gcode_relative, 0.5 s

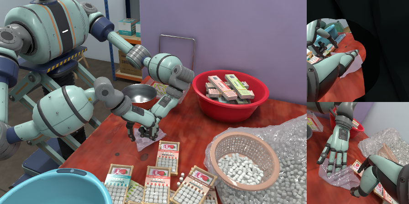R 566 -224 59, 0 -1 -100, 91 42 0, 33, tips 15 13 124, 15 80 125, 6 44 74, -10 40 66. L 563 -77 -3, -2 8 -100, 40 91 6, 28, tips 55 -104 75, 26 -141 101, 4 -153 102, -18 -145 97. Camera 816 -736 575, -32 77 -55, 92 39 0

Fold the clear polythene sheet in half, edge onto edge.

T1 G91 G1 X0.1 Y-0.2 Z-11.0 A0.0 B0.0 C0.0 S27.7
T1 M100 (thumb) -0.1 3.9 -0.1
T1 M100 (index) 0.0 -4.2 0.0
T2 G91 G1 X0.0 Y0.0 Z0.0 A0.0 B0.0 C0.0 S25.1
